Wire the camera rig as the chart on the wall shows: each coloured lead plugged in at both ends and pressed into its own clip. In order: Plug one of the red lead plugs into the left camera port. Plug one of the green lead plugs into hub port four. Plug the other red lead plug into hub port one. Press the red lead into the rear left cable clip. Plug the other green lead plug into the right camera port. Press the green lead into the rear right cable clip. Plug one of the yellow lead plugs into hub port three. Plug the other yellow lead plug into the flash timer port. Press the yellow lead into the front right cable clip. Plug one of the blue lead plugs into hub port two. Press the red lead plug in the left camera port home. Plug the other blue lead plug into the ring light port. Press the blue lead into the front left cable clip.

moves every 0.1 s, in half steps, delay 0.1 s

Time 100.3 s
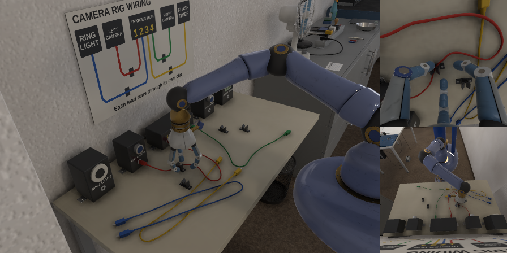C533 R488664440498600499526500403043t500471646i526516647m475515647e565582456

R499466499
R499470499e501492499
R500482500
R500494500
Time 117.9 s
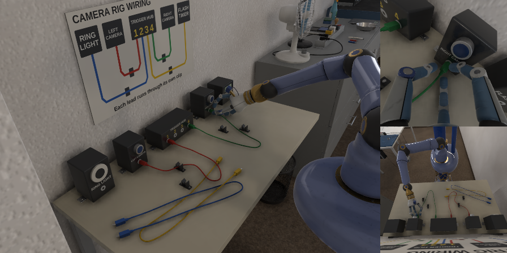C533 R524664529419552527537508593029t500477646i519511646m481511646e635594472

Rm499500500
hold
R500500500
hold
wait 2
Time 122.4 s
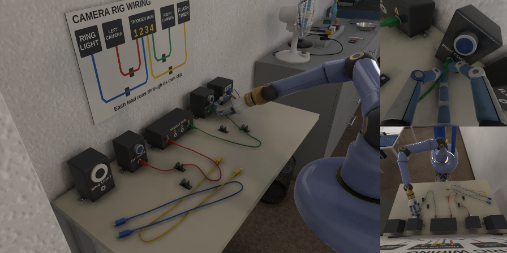C533 R524666529419551528537508593004t500494646i518508646m498502645e635597472

hold
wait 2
Rt500520486i470484480m523485479
Rt500506494i481491491m508494492
Rt500489499i496500498m489505500
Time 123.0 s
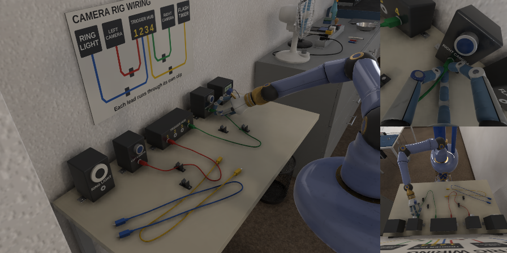C533 R524666529419551528537508593004t500494646i518509646m498503645e636597472

Rt500484501i502503500m482510502
Rt500483502i503504501m480512503
Ri505504502
Rt500497500i503502501
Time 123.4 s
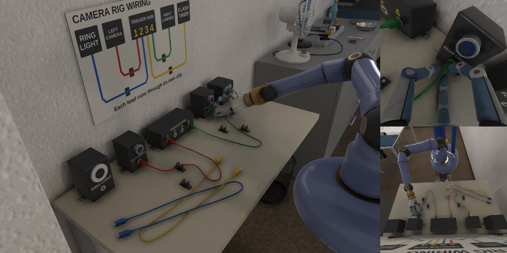C533 R523666528418551528536508593022t500479646i518510646m487508644e635597472

Ri501500500m489505503
R511494497m488505504
R528474491t500501500m486506504
R534464488499488493500m488504503
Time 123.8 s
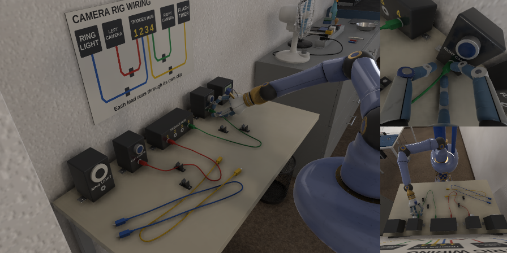C533 R524665528419551527536507593029t500476646i521512646m484511645e635596472

R527468490497468477500m497500500
R517478494497452466500m504498499
R513480496498446459500m506497499
R513484493502446458500
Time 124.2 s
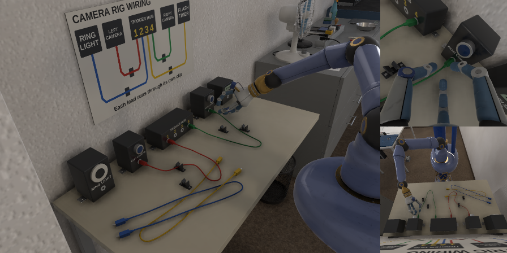C533 R529659526423562512519505598035t500477646i521512646m474514647e631582470

R508486491505446458500
R507490490507446459500
R506494489511444460500m501500500
R504496487517444460500
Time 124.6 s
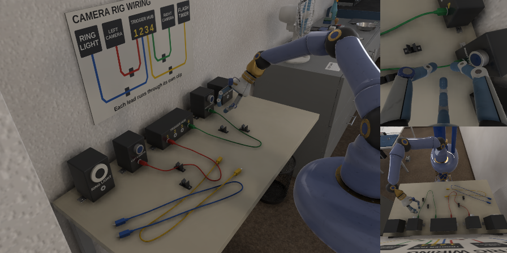C533 R532657523444582488481501598032t500477646i521512646m479512647e613576470

R503498486518444462500
R503500483521446462500
R501504482524446464500
R501504479527444467500e457476481
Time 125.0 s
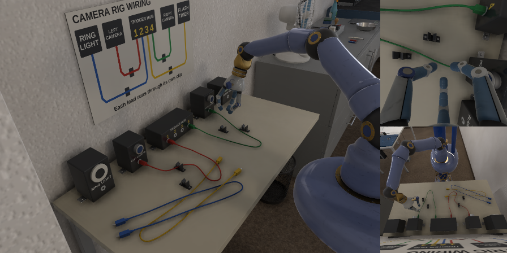C533 R534657520474595483444499583031t500477646i521512646m480512647e598575469

R504506479529444470500
R507512476527454476500
R508520472518470484500
R508520474508484491500
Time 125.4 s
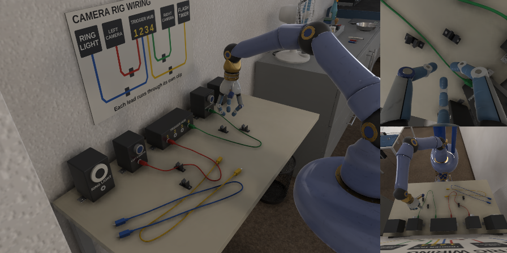C533 R535659516498600497417500556031t500477646i521512646m480512647e591569464

R505510486503494497500
hold
hold
hold
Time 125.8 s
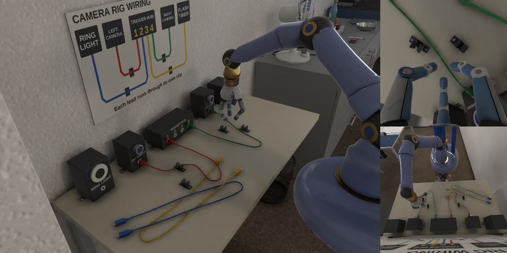C533 R536662513501600501414500550031t500477646i521512646m480512647e591566463

hold
R487512513t500504500i496498500m503498500
R475524523500502500500t500505498i493496497m508496497
R476534521t500501500i499500500m502499500
R486534511t500503499i496498498m504498498
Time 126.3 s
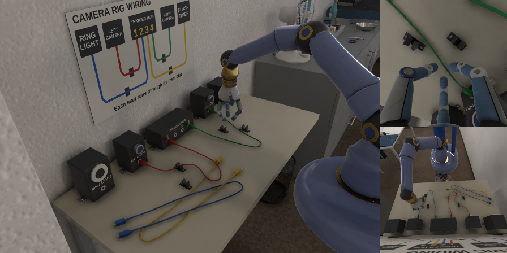C533 R534665515501600501414501551025t500480646i518510646m482510646e588570464

R496520504t500509497i489494495m511494495
R497508500t500500501i500500501m501499500
Rt500504498i494497498m506496497
Rt500495503i506504504m493504504
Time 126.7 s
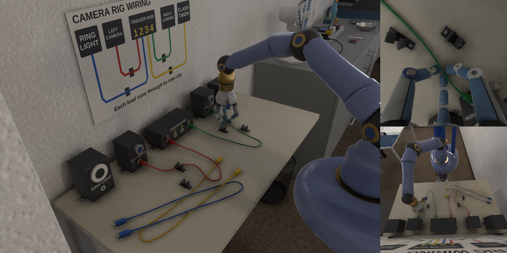C533 R532669517501600501414501551010t500485644i511506643m490506643e586574465

Rt500499502i502501503m497502503
Rt500501502i501500503m499501503
Rt500504500i497498501m502499501
Rt500504499i495497498m505497498
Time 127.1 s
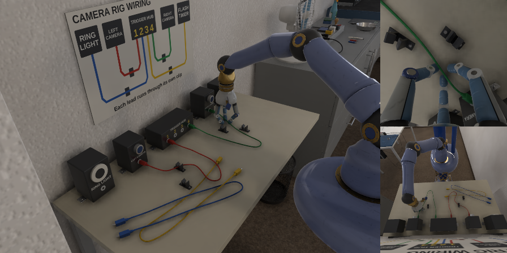C533 R532669517501600501414500551018t500483647i515509647m486508647e586574465

Rt500509496i488493494m512493494
Rt500512494i485491491m516491491
Rt500509496i489494494m510494494
Rt500495503i507504504m493504504
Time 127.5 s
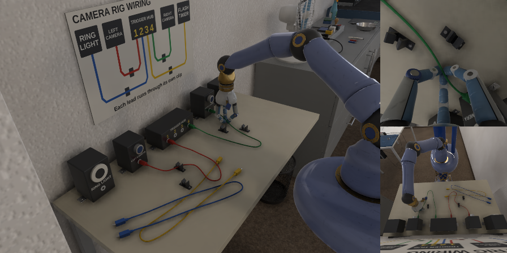C533 R532669517501600501414500551000t500491644i506503643m495503643e586574465

R500498500t500493504i508506505m492506505
R500496500t500493503i508506504m494504503
R500494500t500498501i503502501
hold
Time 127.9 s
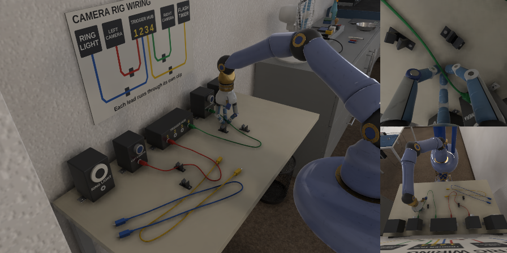C533 R532669517501600501414500551011t500486647i512507647m489507646e586574465

Ri499499499
R500498500
hold
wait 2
R504488490t500502499i499499499m501499499
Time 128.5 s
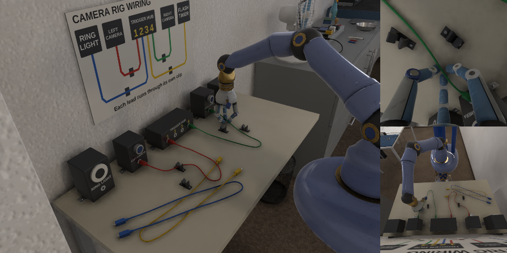C533 R532668517501600501414500551012t500486647i512507646m488507646e586574465

R510474479500504500500t500506497i493496497m506496497
R511466472500518500500t500502500i499499500m501500500
R510468470500534500500t500505498i494497497m506497497
R505474469500546500500t500508496i489492493m511494494
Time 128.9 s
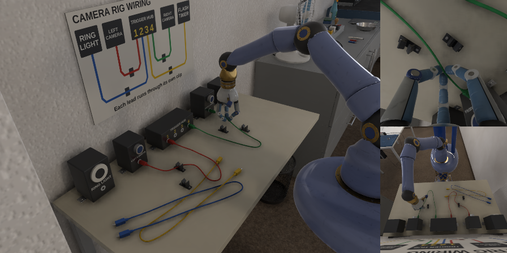C533 R533664513501600502417500556006t500490645i509507646m491505645e588568463

R501478470500550500500t500510494i487491491m513492492
R495484470499550499500t500506497i490492494m509494495e497476483
R495488468499550499500t500503499i493492496m507495496
R493490468500550500500t500502499i496493497m505496497
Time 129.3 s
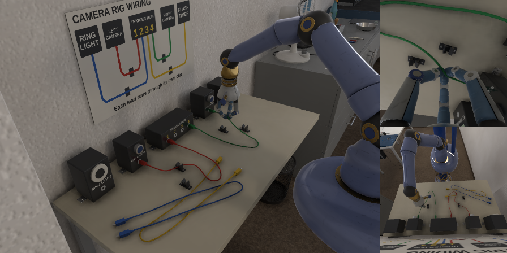C533 R533660508502600502441500581000t500494643i505507644m495505643e588560459

R488492472499550501500t500503499i496495497m505497497
R484494473499550501500t500502499i497496498m503498498
R484494470500550500500t500501500i499497499m502499499
R481492471500546500500t500500501i499497499m501499500
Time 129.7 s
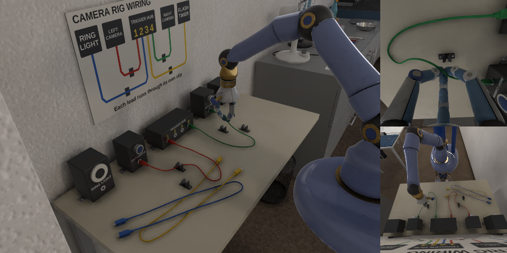C533 R531658501502600501474500597000t500493644i506506644m493504644e585556455

R483494472500538500500i500498499m501500500
R488496483500522500500t500499500i500498499
Rt500499500i500498500m500500501
R500498497i500498500
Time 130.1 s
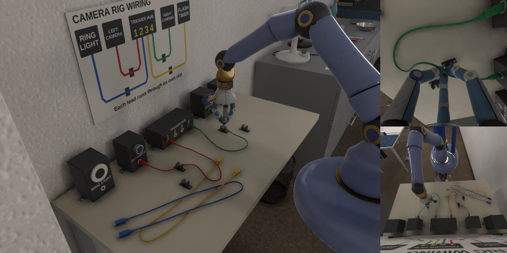C533 R528657496502600500501500600002t500493645i508506645m493505645e582553451

Rt500499501m499500501
Ri500499500
Rt500499501
R501500501m499500500
R501500507t500494501i503501500m495503501
R502500513500496500500t500486501i510505501m489507501
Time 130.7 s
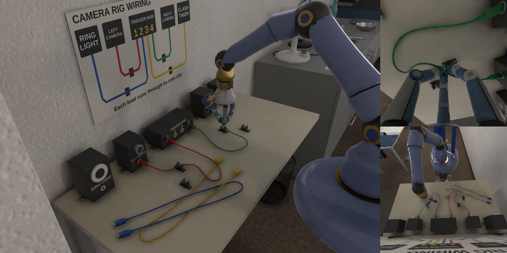C533 R528657496502600500501500600004t500491646i509506646m492505646e582553451

R502500516t500482500i514508500m485509500
R502498516500496500500t500484500i513508500m487507500
R502498513500496500500t500488500i508505500
R499500510500494500500t500495500
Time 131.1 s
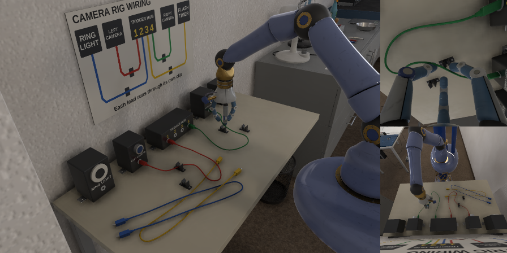C533 R528657499502600500499500600033t500475646i521512646m479512646e582555452

Rt500499500
Rt500502500
hold
hold
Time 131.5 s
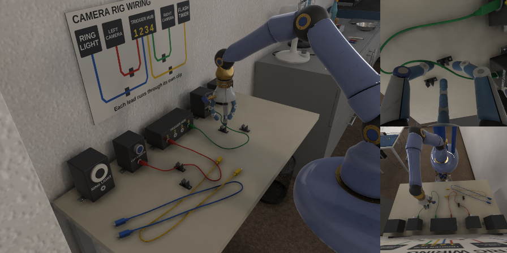C533 R528657500502600500496500600042t500470646i524514647m475514647e582556453

hold
R504502501500512500500
R506504503500524500500
R507506501500536500500
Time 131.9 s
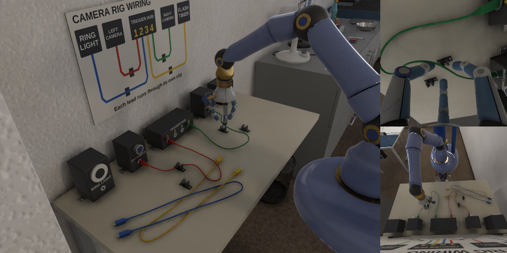C533 R528657500502600500499500600041t500471646i524514647m475514647e582556453

R508508500500544500500
R508508500500550500500
R506508500500550500500e497498497
R506506500500550500500
